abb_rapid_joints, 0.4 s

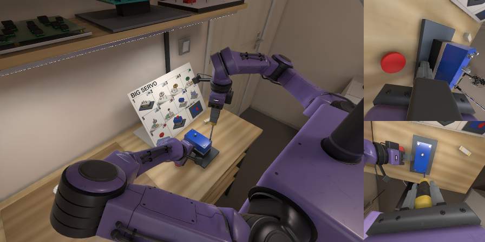R joints 98 26 106 110 -27 -134 -71, 384 -31 1099, 0 -1 -100, 47 -88 1, 30. L joints 118 39 38 121 -49 -17 52, 418 46 889, 7 -63 -77, 8 -77 64, 0. Torso joints 751. Base. Camera 108 388 1523, 54 -49 -68, -67 -75 1
T_ROB_R: MoveAbsJ [97.7,26.1,106.1,110.4,-26.7,-134.3,-71.2], vmax, fine, tool0;
T_ROB_R: g_MoveTo 29.6;
T_ROB_L: MoveAbsJ [118.0,39.3,38.3,121.1,-48.6,-17.3,51.6], vmax, fine, tool0;
T_ROB_L: g_MoveTo 0.0;
Set_torso [750.7];
Set_base [0.0,0.0,0.0];

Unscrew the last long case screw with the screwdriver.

T_ROB_R: MoveAbsJ [90.0,24.1,113.1,110.2,-23.1,-145.8,-127.2], vmax, fine, tool0;
T_ROB_R: g_MoveTo 20.4;
T_ROB_L: MoveAbsJ [117.6,38.9,38.3,120.7,-48.5,-17.4,51.6], vmax, fine, tool0;
T_ROB_L: g_MoveTo 0.3;
Set_torso [749.6];
Set_base [0.0,0.1,0.0];
